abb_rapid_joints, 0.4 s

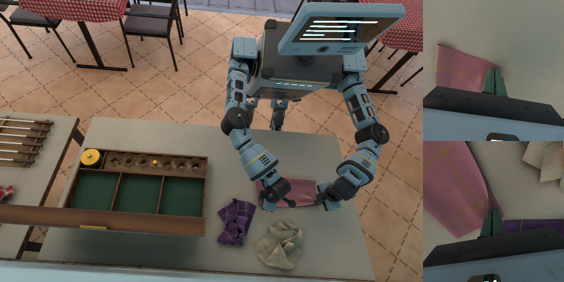R joints 118 10 -103 51 97 -79 -40, 650 -105 20, -1 0 -100, 99 -17 -1, 1. L joints 106 20 -78 63 75 -91 142, 631 149 20, 0 0 -100, 99 17 -1, 1. Torso joints 372. Base. Camera 928 -392 1022, -50 3 -86, -5 100 6
T_ROB_R: MoveAbsJ [117.6,9.6,-102.5,50.5,97.2,-79.2,-39.8], vmax, fine, tool0;
T_ROB_R: g_MoveTo 1.4;
T_ROB_L: MoveAbsJ [105.9,19.5,-77.7,63.5,75.4,-90.9,142.2], vmax, fine, tool0;
T_ROB_L: g_MoveTo 1.3;
Set_torso [371.6];
Set_base [0.0,0.0,0.0];

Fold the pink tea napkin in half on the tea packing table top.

T_ROB_R: MoveAbsJ [117.6,9.7,-102.5,50.8,97.1,-79.2,-39.6], vmax, fine, tool0;
T_ROB_R: g_MoveTo 0.0;
T_ROB_L: MoveAbsJ [105.7,20.1,-77.6,64.8,75.4,-91.2,143.0], vmax, fine, tool0;
T_ROB_L: g_MoveTo 0.0;
Set_base [0.0,-0.1,0.0];
